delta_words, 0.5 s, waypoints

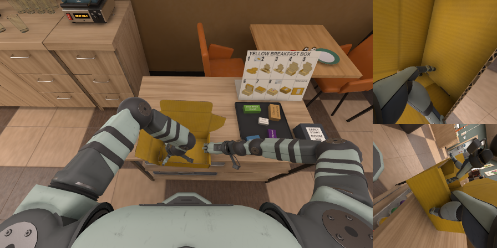R 132 783 287, -1 96 30, -100 -4 8, 3, tips 14 47 102, 18 62 105, 4 64 105, -11 64 102. L -104 772 257, -46 82 -34, 2 -37 -93, 81, tips -2 26 93, 32 -98 99, 24 -116 95, -11 -115 86. Base. Head 0 60. Camera 1554, 0 87 50, 100 0 0

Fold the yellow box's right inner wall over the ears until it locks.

R right 5 away 30 tipaway 18 ccw 3 close 3t505533475i499478494m500490496r500494499 L right 6 down 7 away 9 ccw 3 close 1t507498503i500500500m498508507r509498497 B500500500
